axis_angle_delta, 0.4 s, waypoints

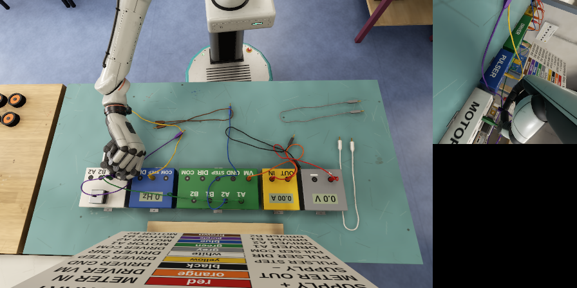R 836 -442 98, 80 -53 -27, 55 84 -1, 0, tips 25 55 155, 26 78 157, 10 64 89, -14 62 79, -31 60 72. Base. Camera 983 -98 774, -32 -2 -95, 7 100 -5

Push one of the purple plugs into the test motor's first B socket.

position: -0.1 0.0 -0.8; rotation: -0.23 -0.88 0.41 0.1; thumb: 0.1 0.5 -0.2; index: 0.1 -0.4 -0.2; middle: 0.0 0.0 0.0; ring: 0.0 0.0 -0.1; little: 0.0 0.0 0.1
base: 0.0 0.0 0.0
